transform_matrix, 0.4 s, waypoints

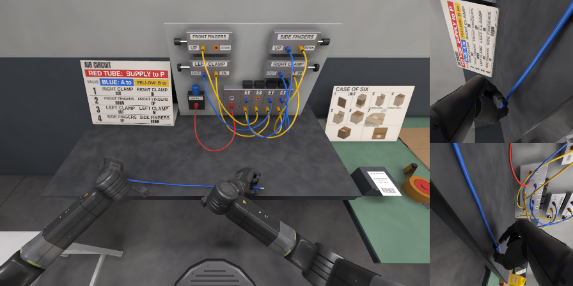R 391 -150 18, 2 -71 -70, 100 -4 6, 11, tips 15 29 124, 15 65 126, 6 44 74, -10 40 66, -22 39 60. L 419 406 40, 4 71 -71, -100 0 -6, 3, tips 14 -33 124, 17 -58 126, 6 -45 63, -10 -43 56, -22 -42 51. Base. Head 0 48. Camera 70 2 620, 67 0 -74, 0 -100 0
right matrix: 0.069 0.997 0.015 0.391 0.703 -0.038 -0.711 -0.150 -0.708 0.060 -0.703 0.018; gripper: 0.011; thumb: 0.015 0.029 0.124; index: 0.015 0.065 0.126; middle: 0.006 0.044 0.074; ring: -0.010 0.040 0.066; little: -0.022 0.039 0.060
left matrix: 0.039 -0.998 0.039 0.419 -0.708 -0.001 0.706 0.406 -0.705 -0.055 -0.707 0.040; gripper: 0.003; thumb: 0.014 -0.033 0.124; index: 0.017 -0.058 0.126; middle: 0.006 -0.045 0.063; ring: -0.010 -0.043 0.056; little: -0.022 -0.042 0.051
base: 0.000 0.000 0.000
head: 0.000 0.838

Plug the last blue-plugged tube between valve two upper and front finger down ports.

right matrix: 0.069 0.997 0.017 0.391 0.704 -0.037 -0.709 -0.150 -0.707 0.061 -0.705 0.011; index: 0.016 0.065 0.125; ring: -0.010 0.040 0.065
left matrix: 0.040 -0.998 0.039 0.419 -0.708 -0.001 0.706 0.406 -0.705 -0.055 -0.707 0.040; gripper: 0.000; thumb: 0.017 -0.047 0.120; index: 0.018 -0.045 0.122
